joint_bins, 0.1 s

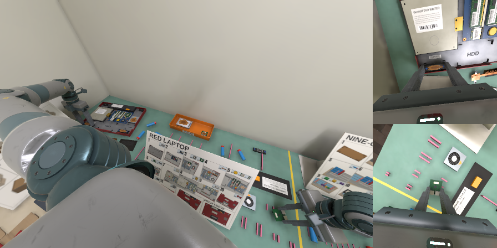R joints 93 50 -125 132 -109 57 -45, 409 -215 39, -3 14 -99, 76 65 7, 32. L joints 105 107 -127 53 -84 77 -25, 107 919 36, -13 -7 -99, 47 -88 0, 69. Torso joints 735. Base. Head 40 49. Camera 113 53 657, 50 42 -75, 64 -76 0

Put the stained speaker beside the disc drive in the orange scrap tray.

128 128 128 128 128 128 128 1 126 128 132 129 127 130 128 117 128 128 128 128 128 128
